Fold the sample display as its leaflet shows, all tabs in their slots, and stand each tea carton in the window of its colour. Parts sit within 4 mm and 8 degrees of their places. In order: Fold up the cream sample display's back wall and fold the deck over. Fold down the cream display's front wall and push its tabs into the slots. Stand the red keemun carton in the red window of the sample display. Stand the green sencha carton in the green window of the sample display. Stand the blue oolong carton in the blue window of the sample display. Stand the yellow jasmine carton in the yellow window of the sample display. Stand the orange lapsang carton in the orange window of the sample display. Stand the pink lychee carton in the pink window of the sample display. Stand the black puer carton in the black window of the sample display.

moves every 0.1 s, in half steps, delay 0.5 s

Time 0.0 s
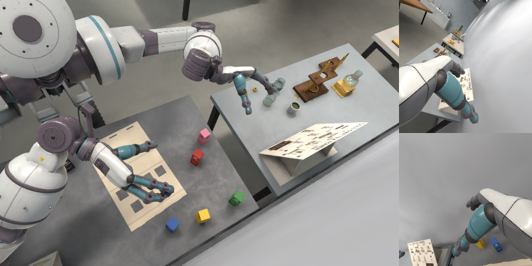C561 R496658308587543524532488406119t521486652i530630654m506630655e379706250 L578667379566535434430498429119t521513652i530370654m506370654e534704493

hold
R500496500e505506503 L500498500
R498488501e517518514 L500490500e502510490
R498478501e527524522 L498478501e503514482
R501468502e529518528 L500468503e502510477
R501460502e528506529 L501458502e502498477
R500450503499500498500e525494529 L500450500e502490475
R498444501e526486527 L497442500499500498500e505488469
R500438500e531478526 L497438500e508486467
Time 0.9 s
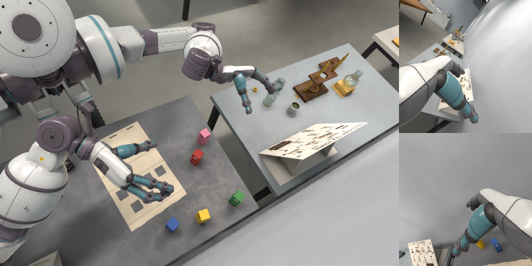C561 R496656308587543525533488406119t521486652i530630654m506630655e382709253 L578665379566535434430498429119t521513652i530370654m506370654e535705491

R500444500e525476523 L500446500e505486469
R500450500e517474520 L503452500e503486473
R500456500e509474516 L500458500e499488477
R500456500e509472516 L500454500e499486474
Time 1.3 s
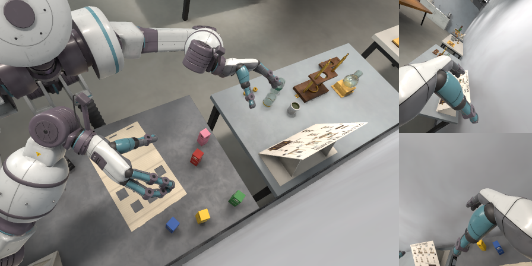C561 R496646308587543525533488406119t521486652i530630654m506630655e388708258 L578655379566534434430498429119t521513652i530370654m506370654e535704486

R500456500e507472518 L500456500e498486476
R500454500e507470518 L500452500e498482473
R498450501e509466519 L498452501e496482471
R498448501499500498500e509464519 L498448501e498482470
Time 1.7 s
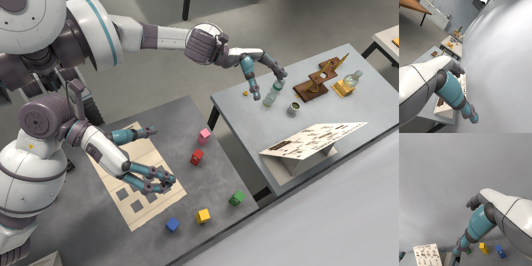C561 R496636308587543525533488406119t521486652i530630654m506630655e391704261 L578646379566534433430498429119t521513652i530370654m506370654e536701481

R500452500e504466517 L500452500e495482473
R500456500e500468518 L500456500499500498500e493482474
R500454500e503466519 L500454500e492482472
R500454503e501466520 L498456501e491484471
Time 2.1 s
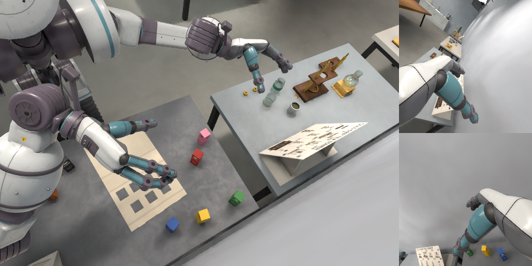C561 R496627308587543525533488406119t521486652i530630654m506630655e393698265 L578637379566534433430498429119t521513652i530370654m506370654e536698476

R500454503e500466521 L498454501e489482469
R498456501e496466522 L500456500e487482469
R498452501499502498500e497464524 L500452500e487480466
R500454500e495466525 L500454500e483482465
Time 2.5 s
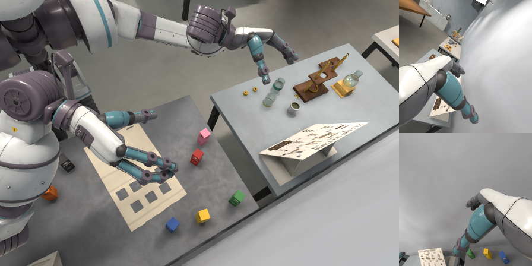C561 R495617308587543524533487406119t521486652i530630654m506630655e394692268 L578627380566533433430498429119t521513652i530370654m506370654e535694471

R500456500e494466529 L497456500e480484464
R500460500e489468530 L500458500e476486463
R500460500e490472535 L500460500e471490457
R502466499501500502500e487476540 L502466499e465494453
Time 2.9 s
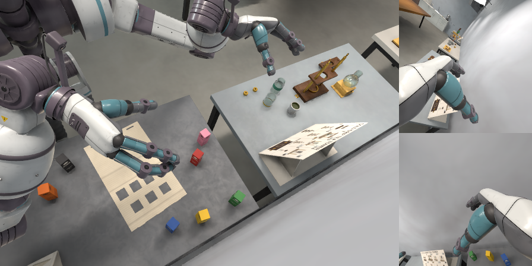C561 R495608309587543525533487406119t521486652i530630654m506630655e394685272 L578618380566533433430498429119t521513652i530370654m506370654e533691465

R503476497e480482544 L502476496e456498458
R503490495e487496540 L503488495501500502500e460510453
R503504495501502502500e500512534 L503502495e467520449
R503512495e510520521 L502512496e483522462
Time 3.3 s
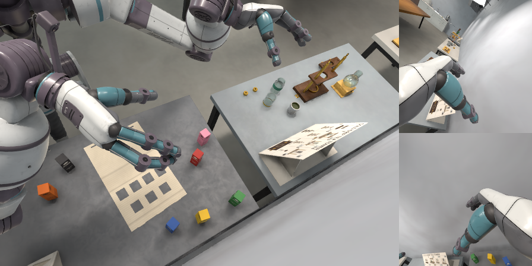C561 R495599309587542524532486406119t521486652i530630654m506630655e392678278 L578609380566533433430498429119t521514652i530370654m506370654e529688458

L503500497500498500500e497508481
R501492502 Le503496492
hold
hold
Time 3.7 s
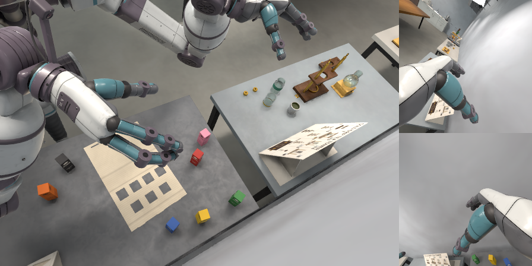C561 R495595308587543524533487406119t521486652i530630654m506630655e389674286 L578605379566534433429498429119t521514652i530370654m506370654e521687449

hold
L500498500 B496504498
R500498500 B491510496
B484517493
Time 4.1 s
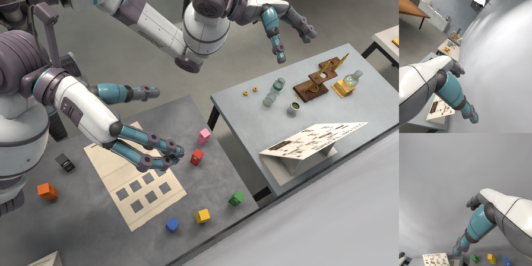C561 R496596308587543524532488406119t521486652i530630654m506630655e391676289 L578606379566535434430498429119t521514652i530370654m506370654e519690444

B478523491
B473529489
R500496508500500500500 B469533487
B467536486
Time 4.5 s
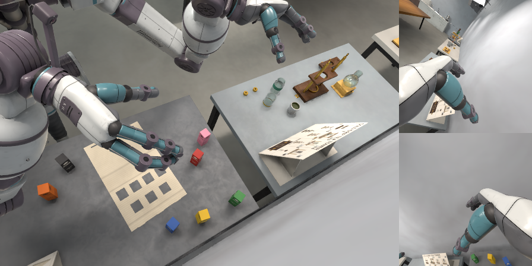C561 R496597308587543524531488406119t521486652i530630654m506630655e390676291 L578606378566535434430498429119t521514652i530370654m506370654e519690445

B465538485
B464539484
B464538484
B465537485
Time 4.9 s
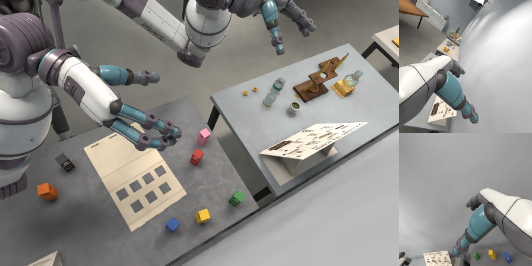C561 R495596318588543522529488405119t521486652i530630654m506630655e389676300 L579606387564535432428498431119t521514652i530370654m506370654e522690452

B468534486
B472531488
B476525490
B481520492
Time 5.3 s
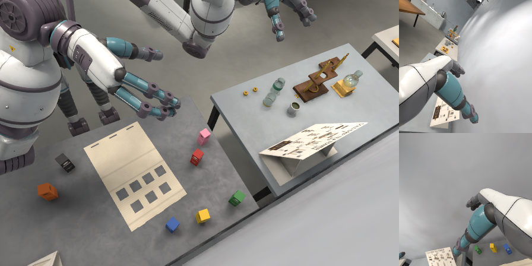C561 R495596334588543518525488404119t521486652i530630654m506630655e389676320 L582606399561535429425498434119t521514652i530370654m506370654e527690466

B487513494
B494507497
hold
hold
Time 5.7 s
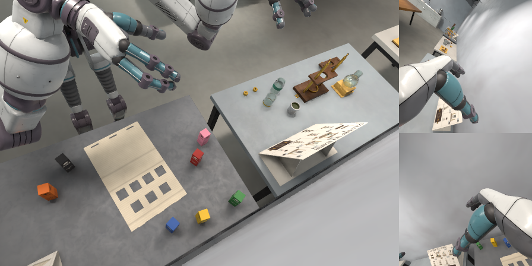C561 R495596350589543514521488403119t521486652i530630654m506630655e388676342 L585606411558535427422498437119t521514652i530370654m506370654e533690482

hold
hold
hold
hold
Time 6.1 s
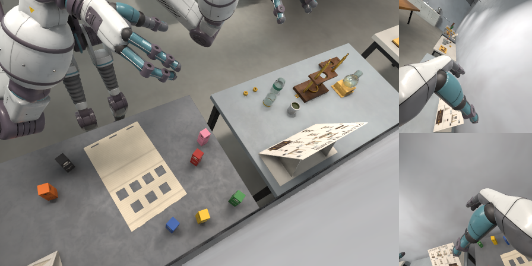C561 R495596354589543513520488403119t521486652i530630654m506630655e388676347 L585606414558535426422497438119t521514652i530370654m506370654e535690485

hold
hold
hold
Ri499500500m500497500
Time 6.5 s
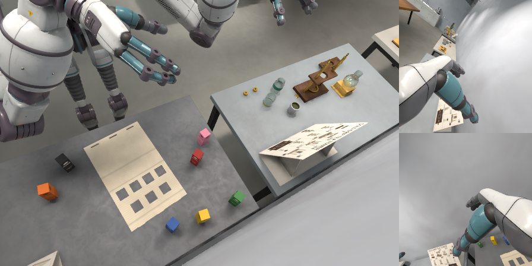C561 R495596353589543514520488403119t521486652i530630654m506630655e388676346 L585606413558535426422498438119t521514652i530370654m506370654e535690485

Ri497500500m500476497
Ri494500500m501442479
Ri493500499m502433450
Rm502455446
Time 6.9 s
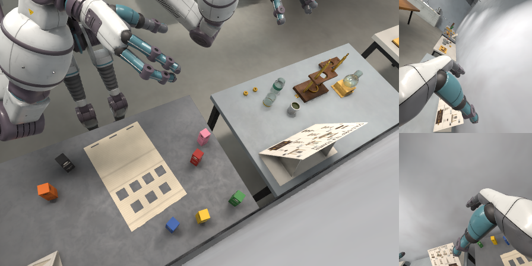C561 R495596353589543514520488403119t521486652i530630654m506630655e388676347 L585606413558535426422498438119t521514652i530370654m506370654e535690485

Rm502484464
Rm501497486
Rm500500495
R500502500t500501500i500499500m500500498 L500502500t500499500i500501500m500501500
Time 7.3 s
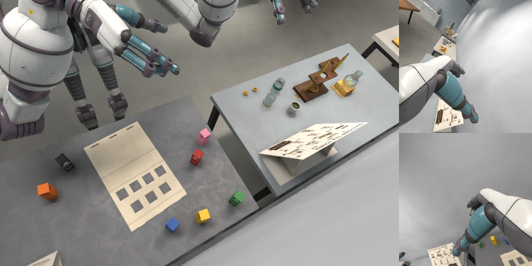C561 R495596353589543513520488403100t521486652i525629653m506584642e388676347 L585606413558535426422498438119t521514652i530370654m506370654e535690485

R504528493499498504500t500504501i500495500e470504492 L488530489501506499500t500496501i500504501m500504500
R506566481498498509500t500507501i500493500e446522494 L473570473500514497500t500493501i500507501m500508500
R510594471496496513500t500509501i500494499e438536500 L460600461500526494500t500491501i500509501m500510500
R508602470494494516500t500510500i500494498e444538506 L456606460501532493500t500490500i500510500m500510500
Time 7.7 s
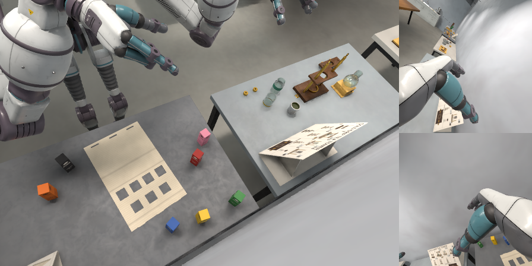C561 R495596353589543514520488403083t521486652i522626654m509554594e388676347 L585606413558535426422498438119t521514652i530370654m506370654e535690485

R511598473491494519500t499510500i499493499e448528504 L453602465501536490500t500490500i500510500m500510500
R511600473492494520500t499510500i499492500e451522504 L452602467501538490500t500490500i500509500m500511500
R513600474494494522500t500510500i500490496e456518504 L449604470500538492500t500490500i500510500m500511500
R511602473494494522500t500510498i501490490e461516505 L447604469501538493500t500489500i500510500m500511500
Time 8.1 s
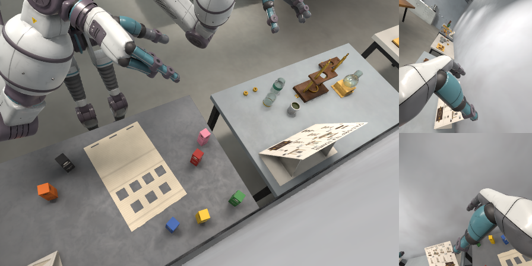C561 R496607350587548514522488403071t522494653i522615655m508554593e380680346 L581617409551534421416499445107t522506653i530379655m506378654e526699491

R513600471491494522500t501510492i500496494e465512503 L445602469502538491500t500489500i500510500m500510500
R511602470492494520500t501508492i500498497e468512503 L445602469502538491500t500490500i500510500m500511500
R513600471492494520500t501510502i501491499m500500498 L443602470501536493500t500490500i500511500m500511500
R513600471492494520500t500497503i501498496m500500501 L442602472501536493500t500491500i500505500m500505500e451496590
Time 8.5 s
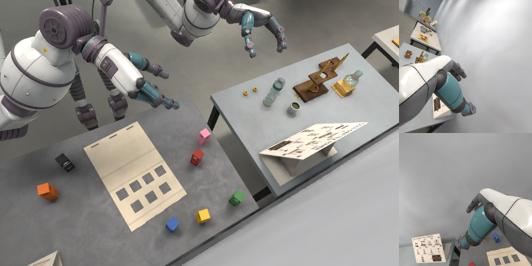C561 R498625345580558515528487405055t521505653i521607654m508554593e373684347 L572635402535533412407505465085t522495653i530390655m506390654e514710504

R514600472491494522500t500500494m500500501 L438598473501536493500t500493500i500505500m500505500e465484587
R511602473491494522500t500509493i500496500m500500499 L438598473502536491500t500498500i500504500m500504500e481474583
R511602473494494522500t499499497i499502501m500500499 L435598473502536491500t500501500i500502500m500501500e495468574
R513602471494494522500t500499499i500500499 L436598475502534491500t500491498i500508498m500503499e512462567
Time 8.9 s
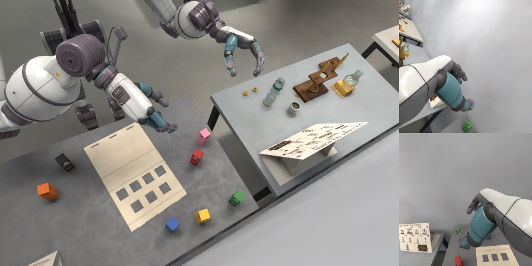C561 R500649338568572515534486407036t522519648i522596647m508555592e364687348 L558658395511533406401511492054t522480653i530405655m506406654e496717527

R514600472492494520500t501504498i501494497m500500498 L432596476503534494500t500499500i500501500m500501500e524456560
R514602472492494520500t501515497i502486496m500500496 L432598476504534493500t500496500i500503500m500502500e536452549
R514598472492494520500t500497498i499504500m500500501 L431592478504536493500t500503501i500497501m500500501e547450537
R514600472491494522500m500500503 L430592479504534493500e557448527
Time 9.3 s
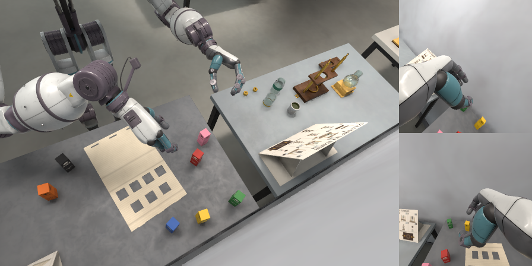C561 R502669333556582514541487409030t522524644i523593645m508555592e361688348 L544677390491535407403517516044t522475653i530410655m506410654e491713543

R513604474491494522500 L428592481505534494500i500498500m500499500e564448515
R513600474492494520500 L427590479505534494500e569448501
R511602473492494520500t499499500i500501500 L427590482505534494500e572452489
R513602471492494520500 L424590482505532494500e574454481
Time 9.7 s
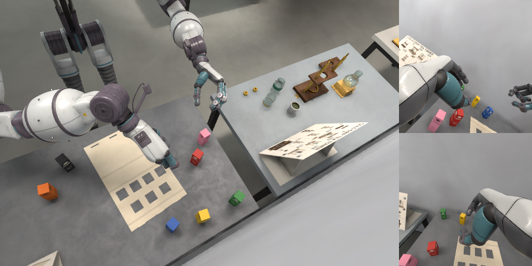C561 R504687328545589512546489412020t523529642i524586641m509555589e361689349 L532694386475537411409521535038t522471653i530414655m506412654e494707551

R514604472492494520500t501500500 L421590485505532494500e574458470
R516600474491494519500t501500500 L421586485505532494500
R514600472490494520500 L422586488505532494500
R513604474491494522500 L420586490508532494500
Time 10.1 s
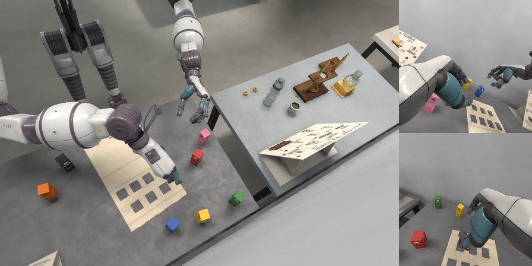C561 R506710321529595509552492415037t522519642i523597643m508555593e364689349 L514714382455541421422524557041t522473653i530411655m506411654e507697553

R514602472492494520500e544500511 L420584490508532494500
R514600472491494519500e547498510 L423584492507530495500
R509574478494496513500 L446564497504522496500
R505534491 L476532500503512497500
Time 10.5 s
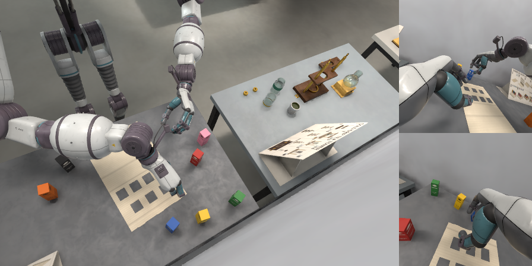C561 R508731316514599505556496417037t523519642i523597643m508555593e371690351 L497731380441545433436524573041t522473653i530411655m506411654e519691546

R500502497497500500500
hold
L500500500
hold
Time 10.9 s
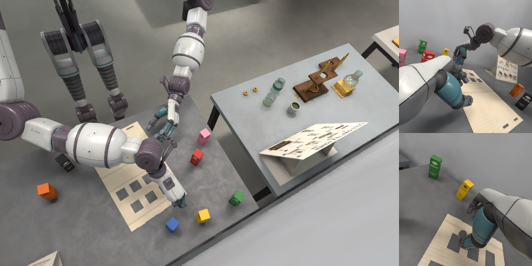C561 R510749311501600501560500420037t523519642i523597643m508555593e378689353 L482746379432549446450523584041t522473653i530411655m506411654e527689536

hold
L501500496
R501500501 L501498496
hold
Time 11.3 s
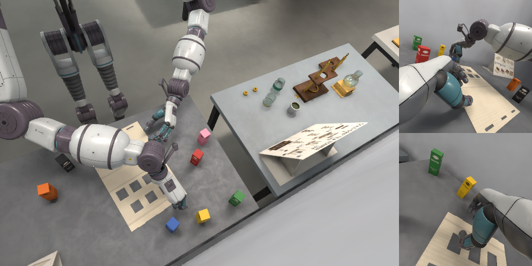C561 R510751310500600500560500420037t523519642i523597643m508555593e380690354 L480748380430550448453523585041t522473653i530411655m506411654e530687532

hold
hold
R487524496500502500500 L483526504
R476544494500504500500 L468548506500502500500
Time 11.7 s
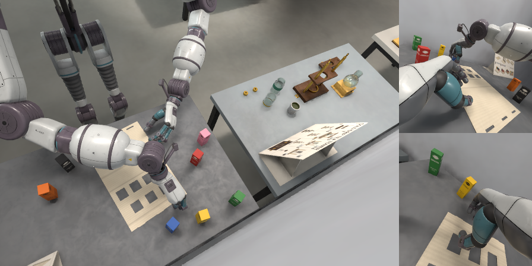C561 R510751310500600500560500420037t523519642i523597643m508555593e380690354 L481748379430550449453523585041t522473653i530411655m506411654e530687531

R477550495 L471552506
R491526498 L490528499
R498514496 L500516500
L500512500t496501500
R499514499t500499501 Lt495502500
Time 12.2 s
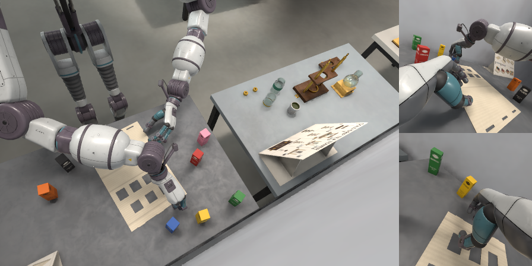C561 R508756310500600500559500419037t523519642i523597643m508555593e379692355 L478753380430550449454523586041t522473653i530411655m506411654e528690531

Lt494503500m499502500
Rt500498501 Lt493503500
Rt501503494i501496494 Lt492504500
R500518497t502504492i502495492 L500512497t491504500m499503500
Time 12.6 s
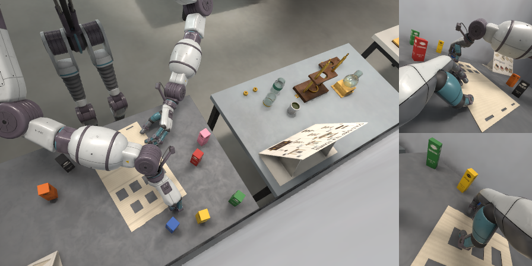C561 R507758310500600500559500419036t523520641i523597643m508555593e379692356 L476755380430549449454524586040t525471653i530411655m507410655e526692530

R498516496t501505494i501495494
Rt501504498i501495498 Lt490505500
Ri501495500 Lt489504500
R501502499t500498502i501495500 Lt489504500m499503500
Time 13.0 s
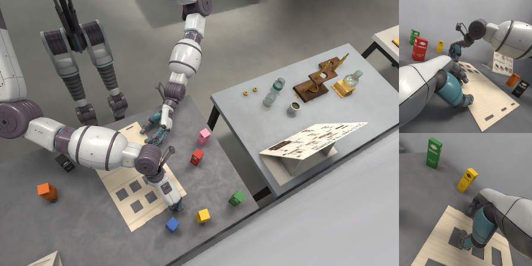C561 R507758310500600500559500419035t523520640i523597641m508555593e378693356 L476755380430549449454524586040t525471653i530411655m506410654e526692530

Rt499498501i500499500 Lt488505500m499503500
R501498499t499501500i500498499m500500499 Lt488505500
R499484501493500493500t500504500i500497499m500499496 L500514500t487504500
R496458504481500485500t500505499i501495498e459506495 Lt487504499
